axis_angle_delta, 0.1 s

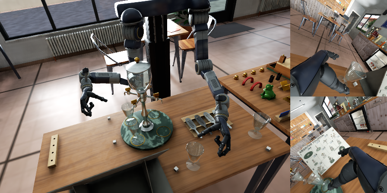R 342 -507 200, 71 59 -38, 64 -77 0, 96, tips 15 -11 124, 24 104 125, 6 104 125, -10 40 66, -22 39 59. L 692 -66 104, 21 -90 -38, -97 -23 0, 96, tips 15 12 123, 24 -105 125, 6 -107 125, -10 -40 66, -21 -39 60. Base. Camera 1089 -420 765, -78 18 -61, 30 95 -10

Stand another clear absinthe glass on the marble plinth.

right position: 0.0 0.0 0.0; thumb: 0.0 0.0 0.0; index: 0.0 0.0 0.0; middle: 0.0 -0.1 0.0; ring: 0.0 0.0 0.0; little: 0.0 0.0 0.0
left position: 0.0 -2.5 -0.9; rotation: 0.03 -0.01 1.00 1.4; thumb: 0.0 0.0 0.0; index: -0.1 -0.1 0.0; middle: 0.0 0.0 0.0; ring: 0.0 0.0 0.0; little: 0.0 0.0 0.0
base: 0.0 0.0 0.0
